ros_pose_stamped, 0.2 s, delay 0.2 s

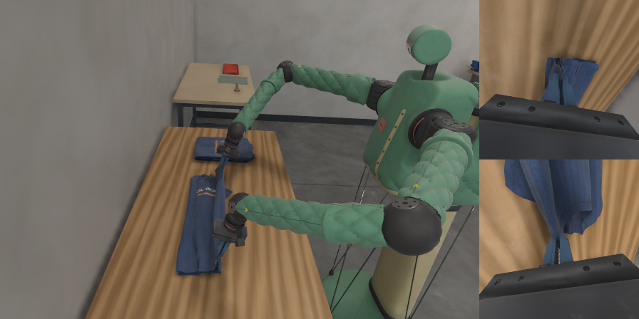R 806 -275 87, 31 0 -95, 95 -1 31, 5. L 812 330 87, 31 0 -95, 95 0 31, 5. Base. Camera 835 1176 910, -7 -88 -47, -100 5 6
right_pose: {position: {x: 0.8057, y: -0.2747, z: 0.0865}, orientation: {x: 0.702, y: 0.695, z: 0.110, w: 0.109}}
right_gripper: {position: 0.0049}
left_pose: {position: {x: 0.8119, y: 0.3301, z: 0.0874}, orientation: {x: 0.700, y: 0.697, z: 0.109, w: 0.110}}
left_gripper: {position: 0.0048}
base: {forward: 0.0000, left: 0.0000, turn_left: 0.000}

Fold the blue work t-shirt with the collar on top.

right_pose: {position: {x: 0.7672, y: -0.2739, z: 0.0553}, orientation: {x: 0.698, y: 0.694, z: 0.124, w: 0.123}}
right_gripper: {position: 0.0065}
left_pose: {position: {x: 0.7733, y: 0.3306, z: 0.0550}, orientation: {x: 0.698, y: 0.695, z: 0.120, w: 0.123}}
left_gripper: {position: 0.0066}
